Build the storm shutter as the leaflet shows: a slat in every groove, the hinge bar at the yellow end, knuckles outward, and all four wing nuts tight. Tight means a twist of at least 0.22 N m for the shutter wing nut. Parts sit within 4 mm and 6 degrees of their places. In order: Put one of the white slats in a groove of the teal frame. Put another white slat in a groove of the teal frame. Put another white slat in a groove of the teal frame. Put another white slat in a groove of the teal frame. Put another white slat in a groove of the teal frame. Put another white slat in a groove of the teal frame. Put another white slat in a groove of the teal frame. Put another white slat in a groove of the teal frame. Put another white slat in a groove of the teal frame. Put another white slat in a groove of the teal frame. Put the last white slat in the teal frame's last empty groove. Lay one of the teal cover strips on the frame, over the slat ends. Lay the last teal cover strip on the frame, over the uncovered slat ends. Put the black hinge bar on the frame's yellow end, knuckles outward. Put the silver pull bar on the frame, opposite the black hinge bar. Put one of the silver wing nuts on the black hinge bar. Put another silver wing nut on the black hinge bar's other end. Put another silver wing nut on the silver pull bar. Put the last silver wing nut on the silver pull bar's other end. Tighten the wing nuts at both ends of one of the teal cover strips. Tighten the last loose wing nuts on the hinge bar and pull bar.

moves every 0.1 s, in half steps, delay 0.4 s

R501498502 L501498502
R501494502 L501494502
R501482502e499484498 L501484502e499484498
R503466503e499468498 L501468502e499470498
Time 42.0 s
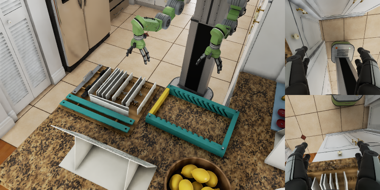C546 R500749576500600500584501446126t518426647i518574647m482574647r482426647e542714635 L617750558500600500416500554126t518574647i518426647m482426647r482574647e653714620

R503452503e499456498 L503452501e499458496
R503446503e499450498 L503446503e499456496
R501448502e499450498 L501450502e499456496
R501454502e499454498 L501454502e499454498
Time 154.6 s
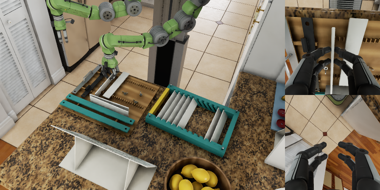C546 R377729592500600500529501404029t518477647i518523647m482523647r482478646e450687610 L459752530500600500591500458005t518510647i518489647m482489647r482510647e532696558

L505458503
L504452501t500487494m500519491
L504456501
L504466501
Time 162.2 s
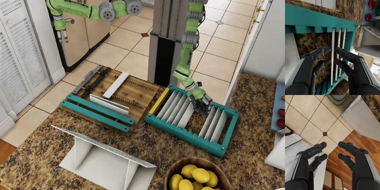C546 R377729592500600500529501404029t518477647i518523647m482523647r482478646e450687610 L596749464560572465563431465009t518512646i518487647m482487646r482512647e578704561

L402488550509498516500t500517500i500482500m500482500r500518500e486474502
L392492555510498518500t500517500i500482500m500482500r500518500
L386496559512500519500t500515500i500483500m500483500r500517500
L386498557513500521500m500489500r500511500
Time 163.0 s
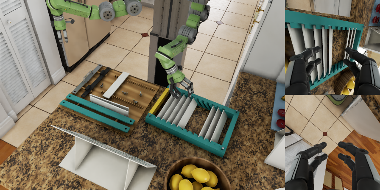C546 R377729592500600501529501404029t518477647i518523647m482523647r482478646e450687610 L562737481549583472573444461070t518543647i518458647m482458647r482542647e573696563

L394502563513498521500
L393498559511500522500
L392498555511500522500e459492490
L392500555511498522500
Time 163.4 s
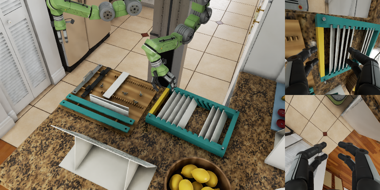C546 R377729592500600501529501404029t518477647i518523647m482523647r482478646e450687609 L538737493537590479580457458080t518548647i518452647m482452647r482548647e567694562

L392502555511498522500
L395500554511500522500
L401496552510500520500
L412496547510500518500
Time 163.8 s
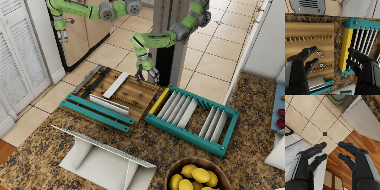C546 R377729592500600500529501404029t518477647i518523647m482523647r482478646e450687610 L514737506524596486585472456080t518548647i518452647m482452647r482548647e560692560

L422496539508500518500
L439496532507500515500
L453498525506498511500
L467498517503498510500
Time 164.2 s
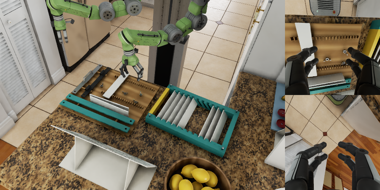C546 R377729592500600501529501404029t518477647i518523647m482523647r482478646e450687610 L491738517511599493588487455080t518548647i518452647m482452647r482548647e550693559

L480496510502500508500
L492496507
hold
hold
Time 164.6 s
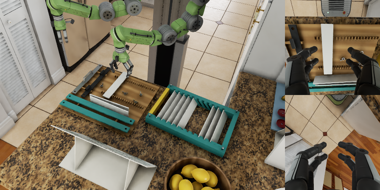C546 R377729592500600500529501404029t518477647i518523647m482523647r482478646e450687610 L476738524502600498589497455080t518548647i518452647m482452647r482548647e543694558

hold
hold
Lt500504501i500496501m500496501r500504501
Lt500513501i500488501m500487501r500513501
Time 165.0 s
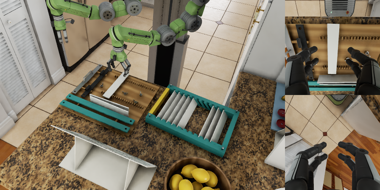C546 R377729592500600500529501404029t518477647i518523647m482523647r482478646e450687610 L473737526499600500589500455080t518548647i518452647m482452647r482548647e541695558

Lt500518501i500480501m500480501r500520501
Lt500520499i500479499m500479499r500521499
hold
Lt500507499
hold
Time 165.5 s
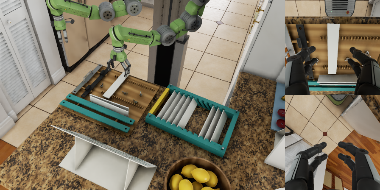C546 R377729592500600500529501404029t518477647i518523647m482523647r482478646e450687610 L473737526499600500589501455097t518557648i518444648m482444648r482556648e541695558

hold
L504514499t500496500i500503500m500503500r500497500
L504528499t500490500i500509500m500508500r500492500
L504538499t500489500i500511500m500511500r500489500
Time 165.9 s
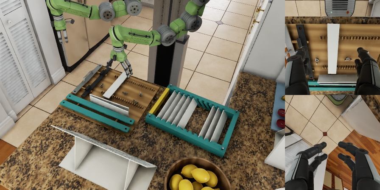C546 R377729592500600500529501404029t518477647i518523647m482523647r482478646e450687610 L473737526499600500589501455126t518574647i518426647m482426647r482574647e541695558

L504544499t500491499i500510499m500511499r500489499
L504546501500498500500t500493499i500510499m500510499r500490499
L504544501t500494500i500511500m500511500r500489500
L503534501t500494500i500512500m500512500r500488500
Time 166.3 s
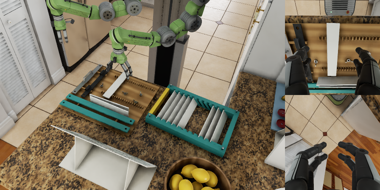C546 R377729592500600500529501404029t518477647i518523647m482523647r482478646e450687610 L473743525499600500589500455114t518565647i518435647m482434647r482566647e542697558

L503524501t500494500i500512499m500512499r500488499
Lt500493500i500512495m500512495r500488495
L504502501t500492500i500512490m500512490r500488490
Lt500492499i500506493m500506493r500494493
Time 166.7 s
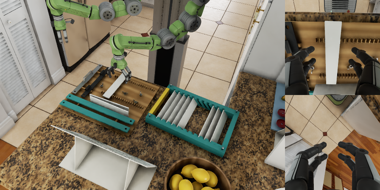C546 R377729592500600500529501404029t518477647i518523647m482523647r482478646e450687610 L474751525500600500590500456095t518557647i518446647m482446647r482554647e543700558

Lt500491495i500503495m500503495r500497495
Lt500491491
L501506502502500499500t500494496i500502499m500502499r500498499
L500516500t500497501i500506498m500506498r500494498
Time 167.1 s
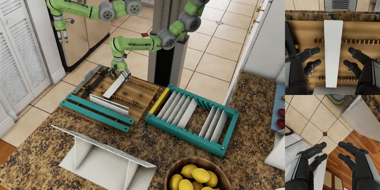C546 R377729592500600500529501404029t518477647i518523647m482523647r482478646e450687610 L474754525499600500590500456069t518548647i518463639m482463639r482537639e543702559

L500522500t500501500i500500499m500500499r500500499
L503520501t500499496
L503516501t500500497i500496501m500496501r500504501
L504514501t500499496i500498500m500498500r500502500
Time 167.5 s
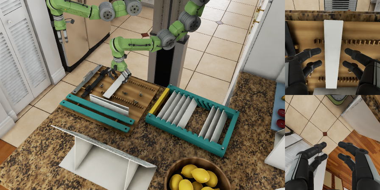C546 R377729592500600500529501404029t518477647i518523647m482523647r482478646e450687610 L473755525500600500590500456057t518538640i518465637m482465636r482535637e543702558

L504508501t500499498m500499500r500501500
hold
L503498501
Lt500497497i500504495m500504495r500496495
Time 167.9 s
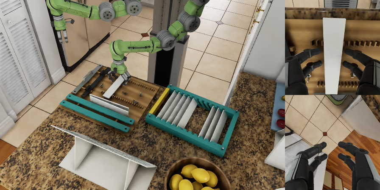C546 R377729592500600500529501404029t518477647i518523647m482523647r482478646e450687610 L473759525500600501590500456057t518537638i518464636m482464636r482536636e543703558

Lt500495495i500505495m500505495r500495495
Lt500496495i500505496m500505496r500495496
Li500504499m500504499r500496499
Lt500499499i500505499m500504499r500496499
Lt500498500i500505500m500505500r500495500
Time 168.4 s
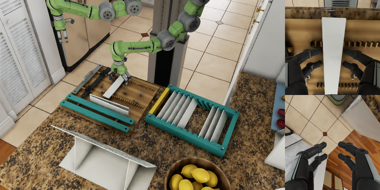C546 R377729592500600500529501404029t518477647i518523647m482523647r482478646e450687610 L473760525500600500590500456049t518533633i518468632m482468632r482532632e543703559

Lt500497500i500501500m500500499r500499500
Lt500501501i500501499m500501499r500499499
Lt500499500i500505498m500505498r500495498
Lt500497499i500509497m500509497r500491497
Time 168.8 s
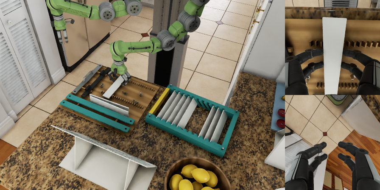C546 R377729592500600500529501404029t518477647i518523647m482523647r482478646e450687610 L473760525500600500590500456043t518531630i518472631m482471631r482529631e543703559

L503498501t500495499i500509497m500510497r500490497
L503494501m500508498
L503488501
L502484499
L502482499
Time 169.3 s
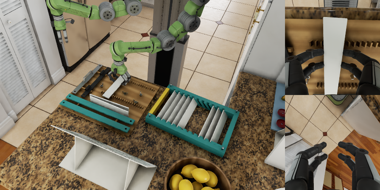C546 R377729592500600500529501404029t518477647i518523647m482523647r482478646e450687610 L473760525500600500590500456041t518530631i518473630m482472630r482529631e543703559

L504480501t500496498i500506498
L505474503
L503464501
L502456499
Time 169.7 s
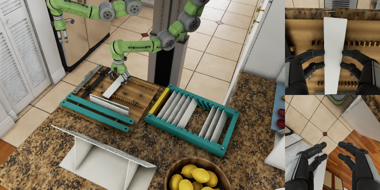C546 R377729592500600500529501404029t518477647i518523647m482523647r482478646e450687610 L473758525500600501590500456039t518529631i518475630m482474630r482528631e543703558

L502456499
L503460501
L503468501
L504478499
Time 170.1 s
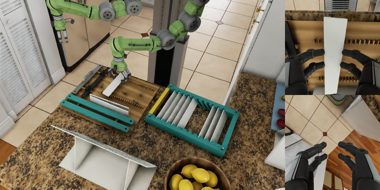C546 R377729592500600500529501404029t518477647i518523647m482523647r482478646e450687610 L473753525499600500590501456039t518529631i518475630m482474630r482528631e543701558

L504488499
hold
hold
L503486501
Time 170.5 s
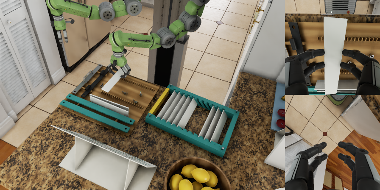C546 R377729592500600500529501404029t518477647i518523647m482523647r482478646e450687610 L473744525499600500590501456039t518529631i518475630m482474630r482528631e542698558

L504472501
L513458496501502502500
L526456490501502504500
L548468479502502508500
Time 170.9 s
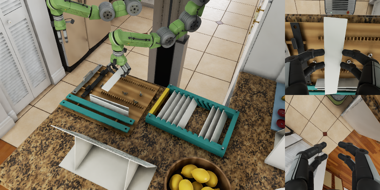C546 R377729592500600500529501404029t518477647i518523647m482523647r482478646e450687610 L473743525500600500590500456039t518529631i518475630m482474630r482528631e541698558

L567486466506502511500e554504498
L588498453507502515500i500505499r500491496
L602502445507502517500
L609504440508504518500
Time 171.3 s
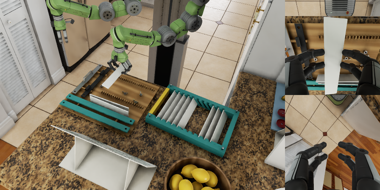C546 R377729592500600500529500404029t518477647i518523647m482523647r482478646e450687610 L476736524498600501589502455039t518529631i518475630m482474630r482528631e543695557

L610504438508504518500
L610506438508504518500
L610510438508502518500
L609510440508502518500
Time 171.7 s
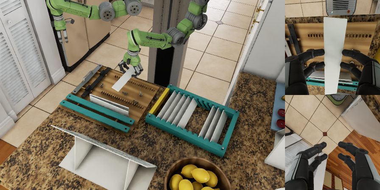C546 R377729592500600500529500404029t518477647i518523647m482523647r482478646e450687610 L493734514487599505588514454039t518529631i518474630m482474630r482528631e557698557

L610506444507504517500
L609506447507504517500
L607508447508502518500
L605510448508502518500
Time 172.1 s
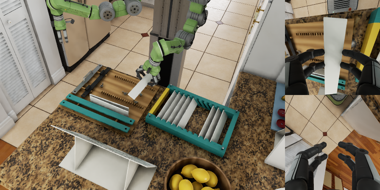C546 R377729592500600500529500404029t518477647i518523647m482523647r482478646e450687610 L516735501472595512583530453039t518529631i518474630m482474630r482528631e570701556

L605510448507504517500
L601508447507504517500
L591506450507502515500
L579510458506502511500
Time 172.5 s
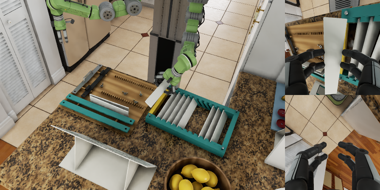C546 R377729592500600500529500404029t518477647i518523647m482523647r482478646e450687610 L538737489459589519576545453039t518529631i518474630m482474630r482528631e577699551

L563516468504502507500
L543526478501500504500
L529532487
L519530494
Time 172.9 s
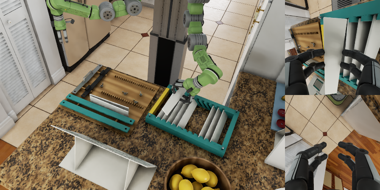C546 R377729592500600500529500404029t518477647i518523647m482523647r482478646e450687610 L559739478448582525568557455039t518529631i518474630m482474630r482528631e585693539

L512520498
L504510501
L501502502500500500500
L501498502
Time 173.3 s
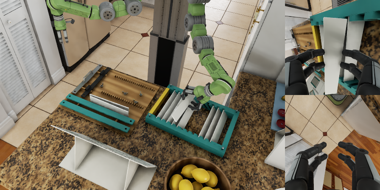C546 R378729592500600500529501404029t518477647i518523647m482523647r482478646e450687610 L570745472445579528565562456039t518529631i518474630m482474630r482528631e591692531

hold
Lt500496498m500506499
L505502503501502504500
L508504504505502509500
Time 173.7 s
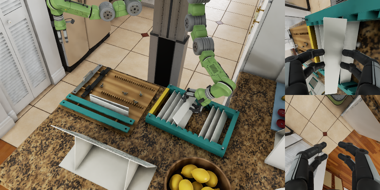C546 R377729592500600500529501404029t518477647i518523647m482523647r482478646e450687610 L571747472445579528566561456039t518529631i518474630m482474630r482528631e591692531

L508504504
L507504502
L510510499497500497500
L514516498496500493500
